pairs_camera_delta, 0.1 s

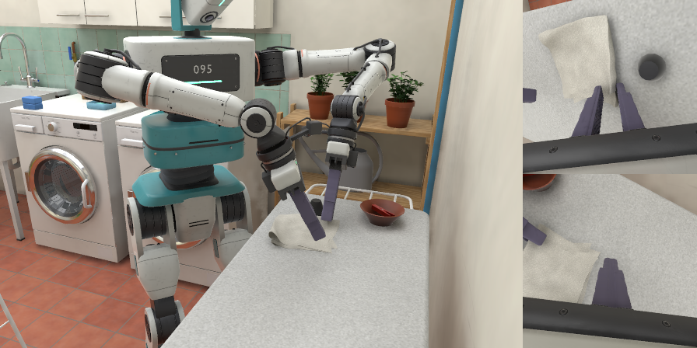R 111 116 861, 45 84 30, 0 34 -94, 0. L 155 97 1016, -18 98 -5, 20 9 97, 24. Camera 1345, 1 -94 -35

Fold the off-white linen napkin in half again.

R: position x=-1 y=+0 z=+0 | L: position x=+4 y=-18 z=-13 rotation rx=-1.5 ry=+0.0 rz=-3.7
